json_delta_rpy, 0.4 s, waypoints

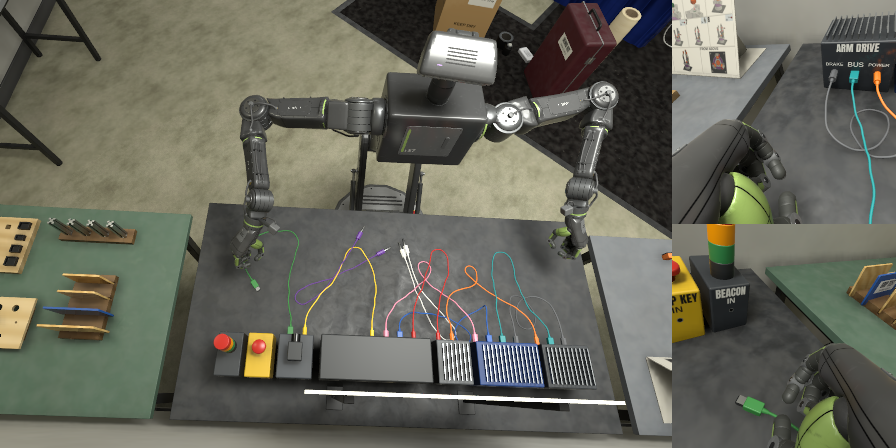R 426 -521 89, 31 23 -92, 61 -80 1, 4, tips 17 33 106, 18 61 108, 6 44 74, -10 40 66, -21 39 59. L 365 455 115, 24 -30 -92, -78 -63 0, 5, tips 18 -32 107, 18 -61 108, 7 -44 74, -10 -40 66, -22 -39 60. Base. Camera 789 -320 1258, -40 5 -92, -1 100 6

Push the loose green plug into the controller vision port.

{"right": {"position": {"x": 0.0, "y": -4.0, "z": -4.0}, "rotation": {"roll": 0.2, "pitch": 0.1, "yaw": 0.7}, "index": {"index_x": -0.3, "index_y": -0.2, "index_z": -0.9}, "middle": {"middle_x": -0.4, "middle_y": 0.2, "middle_z": 0.1}, "ring": {"ring_x": -0.3, "ring_y": 0.4, "ring_z": -0.2}, "little": {"little_x": 0.4, "little_y": -0.1, "little_z": -0.4}}, "left": {"position": {"x": 0.1, "y": -6.0, "z": 2.0}, "rotation": {"roll": 0.6, "pitch": 0.0, "yaw": 0.0}, "thumb": {"thumb_x": 0.2, "thumb_y": 0.1, "thumb_z": 0.5}, "index": {"index_x": 0.0, "index_y": 0.2, "index_z": 0.0}, "middle": {"middle_x": 0.0, "middle_y": -0.5, "middle_z": -0.6}, "ring": {"ring_x": 0.0, "ring_y": 0.1, "ring_z": 0.0}, "little": {"little_x": 0.6, "little_y": -0.1, "little_z": -0.6}}, "base": {"forward": -0.7, "left": 14.0, "turn_left": 0.0}}
